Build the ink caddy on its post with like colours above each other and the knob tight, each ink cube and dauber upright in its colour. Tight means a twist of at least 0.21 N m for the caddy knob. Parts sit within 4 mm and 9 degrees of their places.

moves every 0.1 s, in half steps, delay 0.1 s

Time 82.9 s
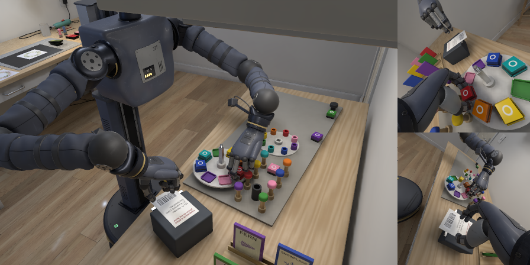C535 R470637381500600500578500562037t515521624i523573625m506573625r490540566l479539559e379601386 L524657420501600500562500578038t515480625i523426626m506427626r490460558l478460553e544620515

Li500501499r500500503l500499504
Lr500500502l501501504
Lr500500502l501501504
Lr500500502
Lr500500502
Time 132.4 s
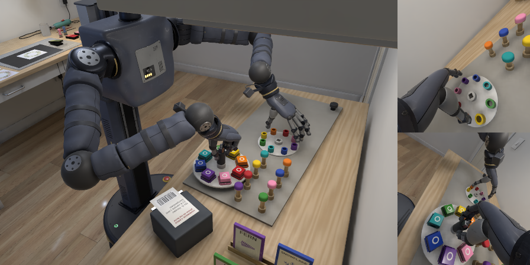C535 R510649431497600504572499569023t515528624i524567625m506566625r490543556l478542551e424621386 L564656465500600500422500563096t500505622i522385620m504380623r484364606l463379588e559601561

Rt500491500i500507500m500508500r500498504l500499504 Li500497499
R500500500i500506500r500499504l500499503 Li500501501r500498498
Rr500498507l501498506 Li500501501r500498498
Rr500499504l501499503 Li500499500
Rr500500503l500500503
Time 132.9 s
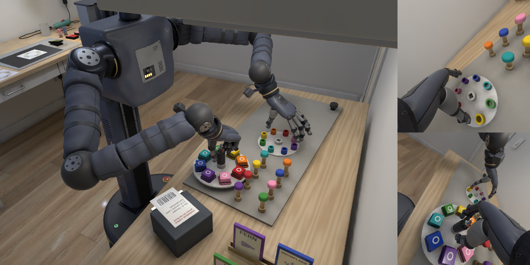C535 R510649431497600504572499569039t515519624i524574625m506574625r490541562l478539557e424621386 L564656465500600500422500563096t500505622i522383619m504380623r483361603l463379588e559600561

Rr500500502l500500502
Rr500500502l501499502 Li500498499
Rr500500502l501499502
Rr500500502
R500498500
R500492500r500499501 L495500503
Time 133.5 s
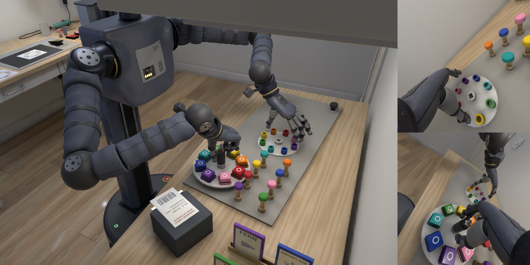C535 R510649431497600504572499569040t515519624i524574625m506574625r490541566l479539560e424621386 L564656465500600500422500563096t500505622i522381618m504380623r483361603l463379588e559600561

R502482498 L488502509
R500468500 L479504515
R500456500 L470504521
R495448497 L467506524
R485446489500504500500 L467508524e497498515
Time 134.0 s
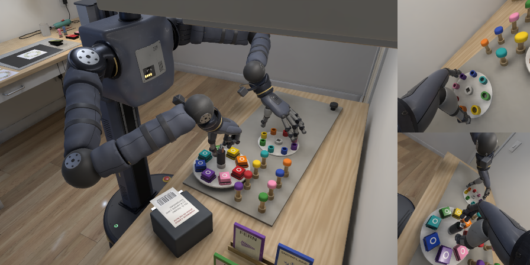C535 R510640431497600504572499569040t515519624i524574625m506574625r490540566l479539560e426618385 L558656469500600500422500563096t500505622i522381618m504380623r483361603l463379588e558602564

R466460469498510498500 L475506518
R446478451496516499500 L482502510
R430490438496518499500
R425494433498520498500 L496500501
R422498436498522498500
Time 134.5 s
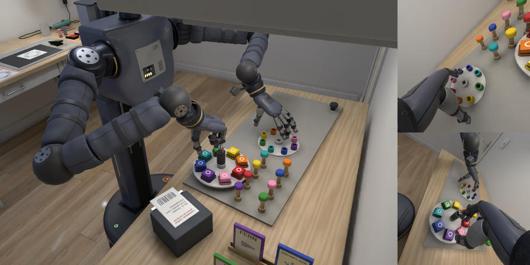C535 R496634418499600502581499558040t515519624i524574625m506574625r490540566l479539560e406611382 L554657472500600500422500563096t500505622i522381618m504380623r483361603l463379588e558601566

R419502441498524498500
R420506447498526500500
R428510453498526500500
R442512462498522500500
R454512470500518502500
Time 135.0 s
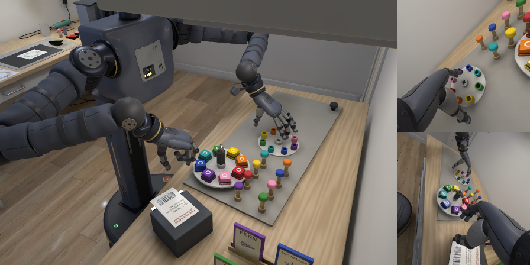C535 R476636404501600500592500538040t515519624i524574625m506574625r490540566l479539560e377596387 L554657472500600500422500563096t500505622i522381618m504380623r483361603l463379588e558601566

R471508480500512502500
R483506488500508500500
R492502494
hold
hold
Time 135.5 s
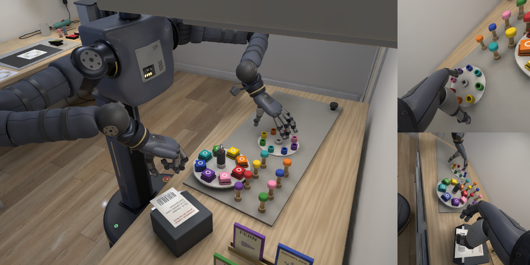C535 R472637401500600500595500532040t515519624i524574625m506574625r490540566l479539560e371590389 L554657472500600500422500563096t500505622i522381618m504380623r483361603l463379588e558601566

R500500500
Lt501500500i500502501m500501500r500501501
Lt506503500i501506503m501504501r500520512l502508507
Lt507505501i501510505m502509502r503571512l508541517
Lt513507501i501510505m502512503r506594478l514574498
Lr506571453l513569467
Lt507502500r503528454l509537458
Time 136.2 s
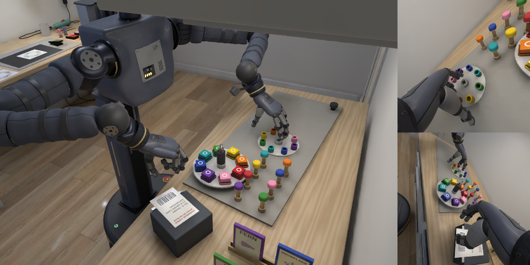C535 R472637401500600500595500532040t515519624i524574625m506574625r490540566l479539560e371590389 L554657472500600500422500563096t513511623i523393624m506392625r489456589l477453588e558601566

Lm500502500l503509474
hold
Lt500497501i500503501m500501500r500500497l500500496
L504500499t500496502i500506502m500505500
L506500499i500505501
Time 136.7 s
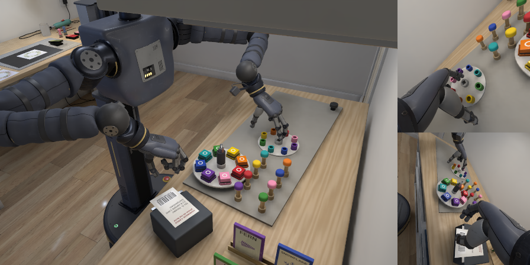C535 R472637401500600500595500532040t515519624i524574625m506574625r490540566l479539560e371590389 L555658472500600500422500563096t515510624i523396625m506395626r490460566l479461561e558601566

L513502493i500502501m500499500
L520506489t500493502i500502501m500500501r500500499l501500499
L520510489t500499500i501500500m500500499r501500500
L515514493t500494502i500504501m500505500r500500499
L509518496t500488502i500507501m500508500r500500497l500500497
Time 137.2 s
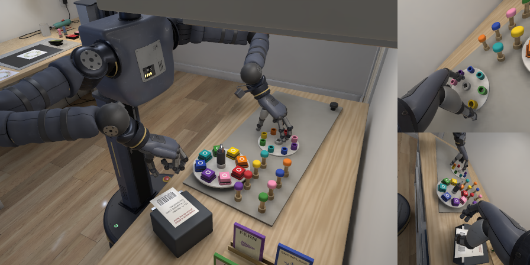C535 R472637401500600500595500532040t515519624i524574625m506574625r490540566l479539560e371590389 L559659470500600500422500563089t515504625i524403627m506398625r490460566l479461559e558602564

L503518497t500482503i500507501m500510501l500500497
L502514498t500507499i500493498m500498500r500500502l500500501
L500514498t501511497i500490497r500500502l500500502
Lt502512497i500490497m500494499r500500502
L500504500t501505498i501492497r500500501
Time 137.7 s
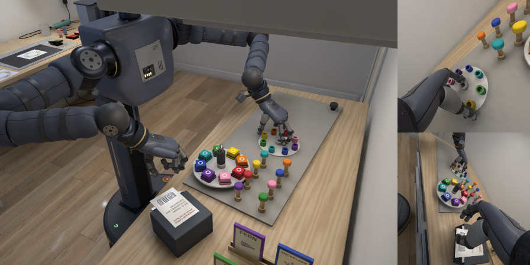C535 R472637401500600500595500532040t515519624i524574625m506574625r490540566l479539560e371590389 L559663469500600500423500563092t515508624i523402627m506399626r490460565l479461559e558604564

Lt499500500i501496499
Lt500498501
Li500499499
L502502500t500499500i500499499
L502504500i500498499
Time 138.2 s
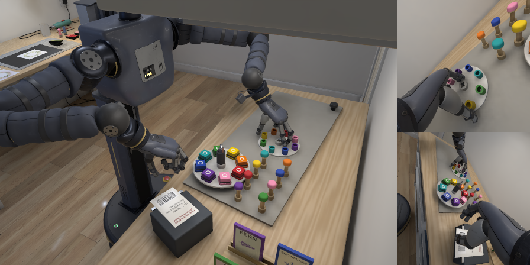C535 R472637401500600500595500532040t515519624i524574625m506574625r490540566l479539560e371590389 L559663469500600500422500563092t515508624i524402627m506399625r490460566l478461559e558604564

L500504500i500495498
L502506500500498500500i500495498
L502506500
Li501494497
Li501493497
Li501493497m500499501
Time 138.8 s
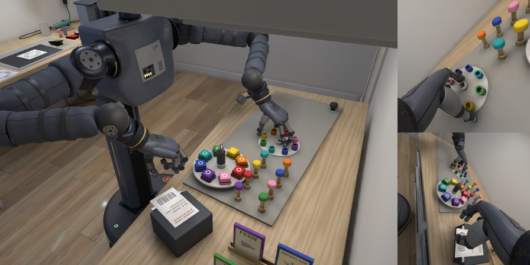C535 R472637401500600500595500532040t515519624i524574625m506574625r490540566l479539560e371590389 L560663469501600499422501563092t515508624i524401626m506400625r490460566l478461559e557604563

Lt500499500i500495498m500501501
Lt500494500i500501499m500506500
Lt500494500m500505500
Lt500494500i500500499m500505500
Lt500499500m500506500
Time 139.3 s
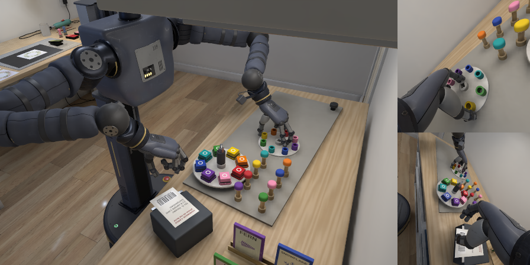C535 R472637401500600500595500532040t515519624i524574625m506574625r490540566l479539560e371590389 L560664469501600499422501563085t515503624i523403627m506402625r490460566l478461559e557605563

hold
Li500494498m500506500
Li500493498m500506501
Lm500506501
Lm500506501
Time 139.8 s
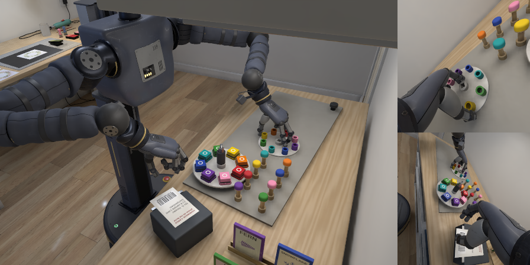C535 R472637401500600500595500532040t515519624i524574625m506574625r490540566l479539560e371590389 L560663469501600499422501563085t515503624i523399626m506408625r490460566l478461559e557605563

hold
Lm500505500
Lm500505500
L500504502t500497500m500501500
L500502502t500489501i500503501m500504500r500500499l500500499
Lt500481501i500507502m500508500r500500497l501500497
L498502500t501477501i500509502m500511499
Lm500512499r500500497
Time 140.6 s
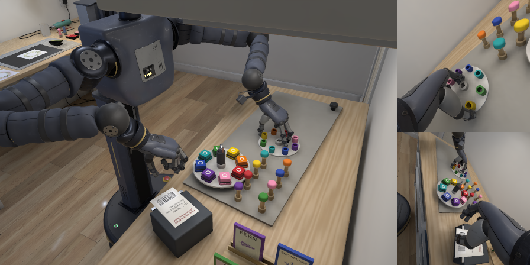C535 R472637401500600500595500532040t515519624i524574625m506574625r490540566l479539560e371590389 L560663469501600500422501563078t515499625i523402627m506409625r490460564l479461557e557604564

L500500498t500481500i500505501m500515499r500500497l501500498
Ll501500498
L500496500r500500497l500500498
L498494500r500500497l500500498
L500490500
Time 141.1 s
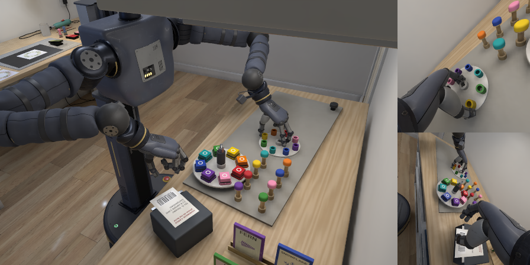C535 R472637401500600500595500532040t515519624i524574625m506574625r490540566l479539560e371590389 L559663469500600500422500562075t516497625i524405627m506410625r490460560l479461554e558604563

L500488498r500499498l500499498
L500490500
L500492500
Lt499481499r499499499l500499499
L500496500
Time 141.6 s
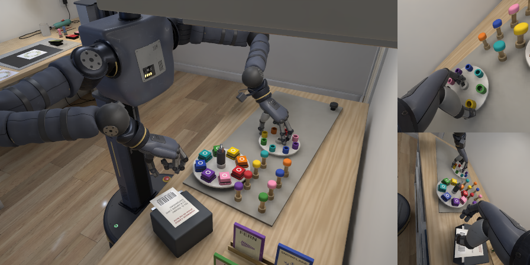C535 R472637401500600500595500532040t515519624i524574625m506574625r490540566l479539560e371590389 L560661469500600500422500562075t516497625i524405627m506410625r490460558l479460552e558603563

hold
Lt499482500r500499499l500499499
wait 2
L500500502500502500500r500498499
L500498502500506500500
L498498502500508500500
